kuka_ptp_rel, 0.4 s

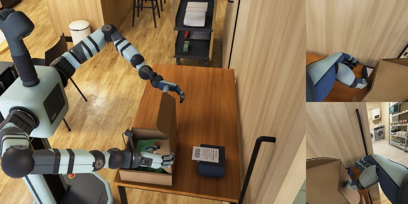R joints 128 45 35 104 -3 15 13, 635 -148 1045, 37 83 -43, 91 -41 -1, 50, tips 12 8 105, 18 71 106, 3 71 106, -11 71 102. L joints 123 50 44 104 3 16 8, 633 152 1042, 37 -82 -43, -91 -42 1, 49, tips 12 -9 104, 17 -70 105, 4 -71 105, -11 -71 102. Torso joints 692. Base. Camera 753 -818 1869, -17 74 -65, 98 19 -4

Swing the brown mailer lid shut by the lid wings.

R: PTP_REL {A1 -0.21, A2 -0.60, A3 0.27, A4 -0.04, A5 0.14, A6 0.46, A7 0.41}
R: GRIP(51.6)
R: SET_thumb({thumb_x 0.3, thumb_y -1.1, thumb_z -0.1})
L: PTP_REL {A1 0.32, A2 -1.11, A3 0.52, A4 1.96, A5 1.63, A6 4.00, A7 2.21}
L: GRIP(52.1)
L: SET_thumb({thumb_x 1.2, thumb_y 0.1, thumb_z 0.0})
